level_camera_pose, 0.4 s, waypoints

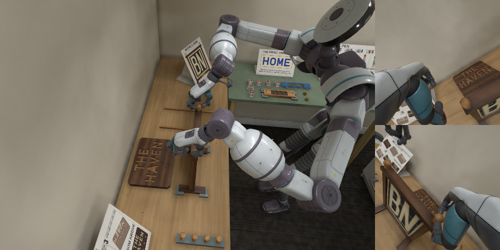R 78 900 985, 1 100 0, -97 1 -25, 10, tips 24 36 133, 26 77 135, 9 56 78. L 12 850 646, -1 100 1, 100 1 -9, 29, tips 24 -24 133, 25 -92 135, 9 -54 93. Base. Camera 1994, 2 72 69, 100 -2 0
R520725496501600500403501475010t500500500i500500500m500500500 L503713411499600501600501491029t500500500i500500500m500500500 B500500500

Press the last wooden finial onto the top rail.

R520728496502600499403501476000t501514495i502486494 L503712411500600500600500490028 B500501500
